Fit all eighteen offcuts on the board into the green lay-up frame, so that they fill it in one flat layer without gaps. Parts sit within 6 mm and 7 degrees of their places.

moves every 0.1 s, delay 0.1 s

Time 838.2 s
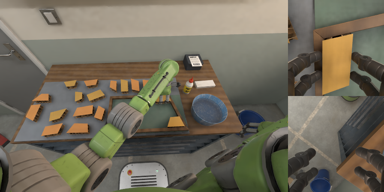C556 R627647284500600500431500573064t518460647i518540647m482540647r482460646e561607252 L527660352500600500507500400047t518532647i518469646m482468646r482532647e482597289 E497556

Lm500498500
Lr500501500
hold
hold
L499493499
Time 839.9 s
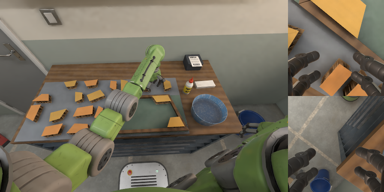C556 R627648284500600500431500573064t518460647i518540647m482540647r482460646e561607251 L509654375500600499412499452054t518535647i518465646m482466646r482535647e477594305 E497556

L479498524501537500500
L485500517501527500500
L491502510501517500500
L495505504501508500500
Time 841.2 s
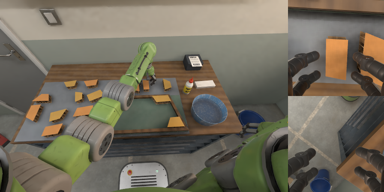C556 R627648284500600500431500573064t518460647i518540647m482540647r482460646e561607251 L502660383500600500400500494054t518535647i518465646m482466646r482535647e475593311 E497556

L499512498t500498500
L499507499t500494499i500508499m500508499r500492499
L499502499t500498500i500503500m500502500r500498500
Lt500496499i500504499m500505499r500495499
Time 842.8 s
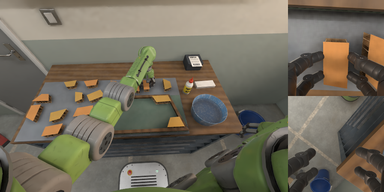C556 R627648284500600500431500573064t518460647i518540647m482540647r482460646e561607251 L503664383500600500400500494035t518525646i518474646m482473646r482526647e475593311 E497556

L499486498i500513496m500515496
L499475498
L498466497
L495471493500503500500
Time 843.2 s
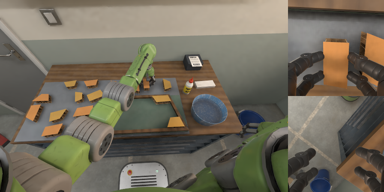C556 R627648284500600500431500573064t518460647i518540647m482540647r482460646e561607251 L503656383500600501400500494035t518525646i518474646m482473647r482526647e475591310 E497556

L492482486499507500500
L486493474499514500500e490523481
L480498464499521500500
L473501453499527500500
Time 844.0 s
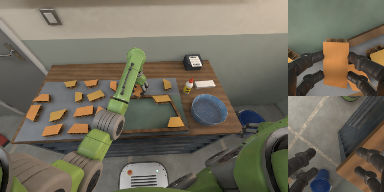C556 R627648284499600500431500573064t518460647i518540647m482540647r482460646e562607251 L487650355500600502414499550035t518525646i518474646m482473647r482526647e461612281 E497556

L468501444498534501500
L468501444498534501500
L469501444498534501500
L469501445498533501500
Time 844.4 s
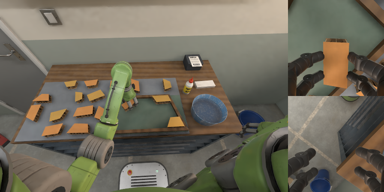C556 R627648284499600500431500573064t518460647i518540647m482540647r482460646e562607252 L475650335501600502442499582035t518525646i518474646m482473647r482526647e455616265 E497556

Re500501500 L471501448498531501500e485491447
L475501456498526501500e489494456
L481501466498520501500
L488503479498512501500
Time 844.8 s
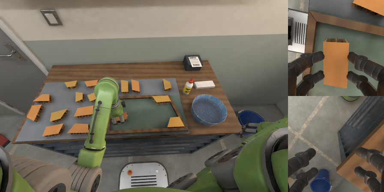C556 R628648285500600500431500573064t518460647i518540647m482540647r482460646e562609252 L463650313500600502485498599035t518525646i518474646m482473647r482526647e448616241 E497556

L494502490498506500500
L497502496
hold
hold
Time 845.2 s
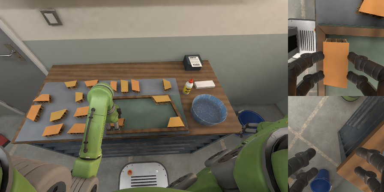C556 R628648284500600500431500573064t518460647i518540647m482540647r482460646e562608252 L461651309500600500494500600035t518525646i518474646m482473647r482526647e447616238 E497556

hold
hold
L501502499500501501500
L502506500
L501513500
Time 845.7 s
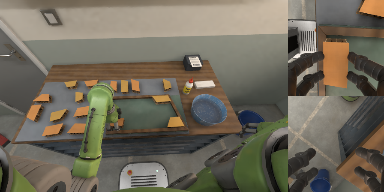C556 R628648284500600500431500573064t518460647i518540647m482540647r482460646e562608252 L461651309499600500494500600035t518525646i518474646m482473647r482526647e447617239 E497556

L499519499e499512496
L498520498501500499500e499508493
L498517497e499505493
L497510496
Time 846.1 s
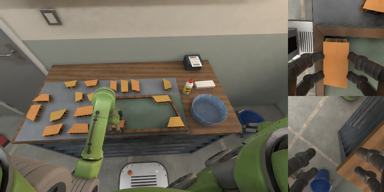C556 R628648284500600500431500573064t518460647i518540647m482540647r482460646e562608252 L461658308500600500494500600035t518525646i518474646m482473647r482526647e447620236 E497556

L496504495t500493498i500510497m500512497r500489497
L497501496t500498499i500504499m500504499r500496499
L498501498t500501500i500499500m500499500r500501500
Li500498500m500498500
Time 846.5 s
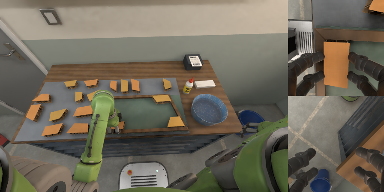C556 R627647284500600500431500573064t518460647i518540647m482540647r482460646e562608252 L460660307500600500494500600036t518527647i518474646m482473647r482528647e447620235 E497556

L499500498t500501500i500498500m500498500r500501500
Lt500502500i500497500m500497500r500502500
Lt500505500i500495500m500495500r500504500
Lt500505500i500496500m500497500r500504500
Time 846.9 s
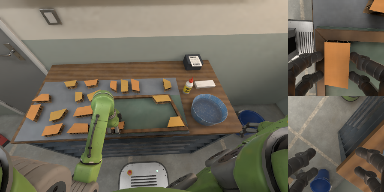C556 R628647284500600500431500573064t518460647i518540647m482540647r482460646e562608252 L460660307500600500494500600044t518530647i518470646m482470647r482531647e447620235 E497556

Lt500503500m500498500r500502500
hold
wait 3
L499494500
L499488500t500503500i500497500m500497500r500503500
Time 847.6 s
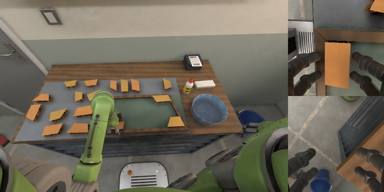C556 R628647284500600500431500573064t518460647i518540647m482540647r482460646e562608252 L460660307500600500494500600049t518533647i518468646m482468647r482533647e447620235 E497556

L498485501t500508500i500491500m500491500r500508500
L496486504t500510500i500489500m500489500r500510500
L490491512500499500500m500492500
L482496523500498500500
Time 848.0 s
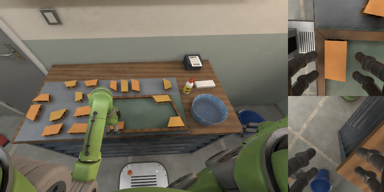C556 R628647284500600500431500573064t518460647i518540647m482540647r482460646e562608252 L459654309500600500494500600066t518541647i518459646m482459647r482540647e447616238 E497556

L473499536500498500500
L465500544500497500500
L454500542500496501500e495496540
L445499533501496501500e490494533
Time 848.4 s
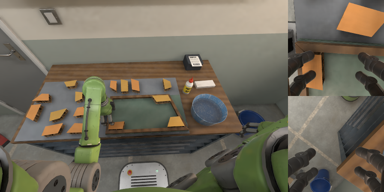C556 R627647284500600500431500573064t518460647i518540647m482540647r482460646e562608252 L447654324501600499490501600070t518543647i518457646m482457647r482543647e447615254 E497556

L438499519502497501500e487495523
L434499507502497501500e484498516
L438499502501497501500e484497513
L447499501501497501500e484497513
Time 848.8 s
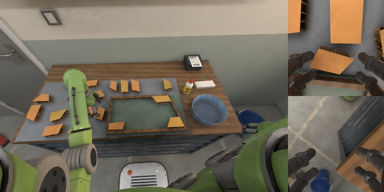C556 R628648284500600500431500573064t518460647i518540647m482540647r482460646e562608252 L422655332501600499486501599070t518543647i518457646m482457647r482543647e441614262 E497556

L462501501501498501500e488499509
L476504501e493502505
L489506500501499501500
L496505499
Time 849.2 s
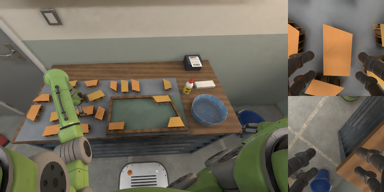C556 R628648284500600500431500573064t518460647i518540647m482540647r482460646e562608252 L408655333501600500484501599070t518543647i518457646m482457647r482543647e437613265 E497556

L500503498
hold
L500500499
hold
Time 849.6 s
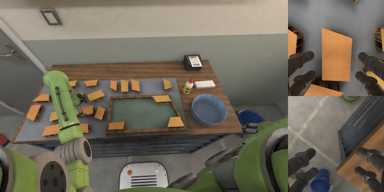C556 R628648284500600500431500573064t518460647i518540647m482540647r482460646e562608252 L407657333500600500483500599070t518543647i518457646m482457647r482543647e437614265 E497556

hold
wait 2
L500500499
hold
hold
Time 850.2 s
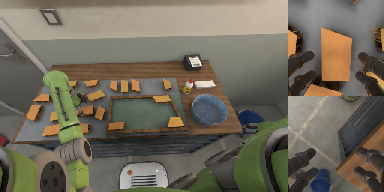C556 R628648284500600500431500573064t518460647i518540647m482540647r482460646e562608252 L407657333500600500483500599070t518543647i518457646m482457647r482543647e437614265 E497556

hold
L501503499
L501508499
L500513499
L500514500t500497500i500503501m500503500r500497500
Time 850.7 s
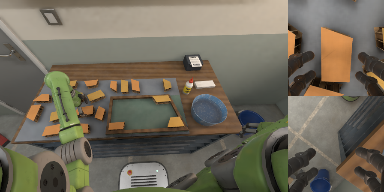C556 R628648284500600500431500573064t518460647i518540647m482540647r482460646e562608252 L408659333500600500483500598070t518543647i518457646m482457647r482543647e437615264 E497556

L500512500i500504501m500504500r500496500
L500508499t500493499i500510499m500510499r500491499
Lt500499500i500501500m500501500r500499500
Lt500499500i500499500m500499500r500501500
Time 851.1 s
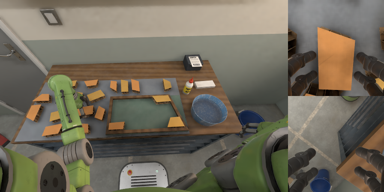C556 R628648284500600500431500573064t518460647i518540647m482540647r482460646e562608252 L408664333500600500483500599062t518539646i518461647m482462646r482539647e438618264 E497556

Lt500501500i500497500
Lt500495500i500505500m500505500r500495500
Li500505500m500505500r500495500
Lt500495500i500505500m500505500r500495500
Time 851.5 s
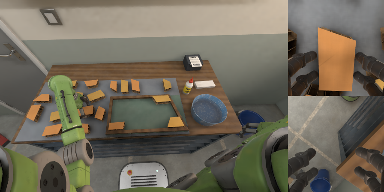C556 R628648284500600500431500573064t518460647i518540647m482540647r482460646e562608252 L408664333500600500483500599057t518536646i518463647m482463647r482537647e438618264 E497556

Lt500499500i500501500m500501500r500499500
L500500499t500496499i500506499m500507499r500493499
Lt500492499i500512498m500512498r500488498
Lt500490498i500515497m500515497r500485497
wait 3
L499493499
L499484499
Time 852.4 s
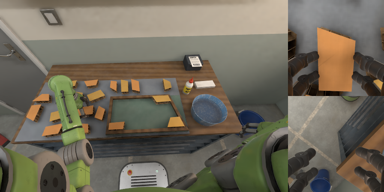C556 R628648284500600500431500573064t518460647i518540647m482540647r482460646e562608252 L408664333500600500483500599053t518534646i518465646m482465646r482535646e438618264 E497556

L500472499
L501466499500499500500
L504473500500494500500
L508485502499487500500
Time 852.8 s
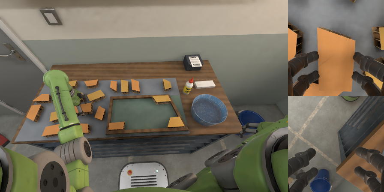C556 R628648284500600500431500573064t518460647i518540647m482540647r482460646e562608252 L408653333500600501481499598053t518534646i518465646m482465646r482535646e437611265 E497556

L515495503499476500500
L521498505500466499500e506496500
L526500506500458499500e507500500
L529500507500455500500e507501501
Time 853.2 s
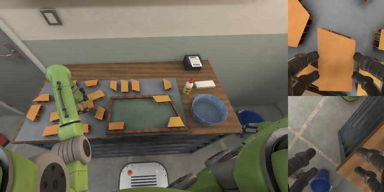C556 R628648284500600500431500573064t518460647i518540647m482540647r482460646e562608252 L415650335500600500445500584053t518534646i518465646m482465646r482535646e440609265 E497556

L529500507500453500500e508500502
L529499507500453499500e507500502
L529499507500452499500e507499503
L529500507500452500500e507500503
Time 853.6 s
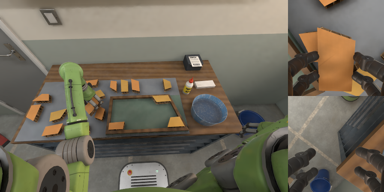C556 R628648284500600500431500573064t518460647i518540647m482540647r482460646e562608252 L427650338500600500405500531053t518534646i518465646m482465646r482535646e443609266 E497556

L529500507500452500500e507500504
L529499507500453499500e507499504
L529499506501453499500e507498505
L529500506501452499500e507498506
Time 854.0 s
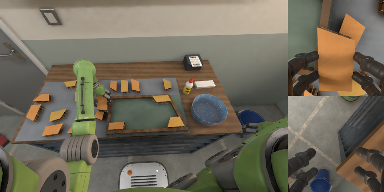C556 R628648284500600500431500573064t518460647i518540647m482540647r482460646e562608252 L440650341500600500407499463053t518534646i518465646m482465646r482535646e446608267 E497556

L529500507500452499500e508498507
L528499507500453499500e508498509
L528499507500454500500e508497508
L527499506501455500500
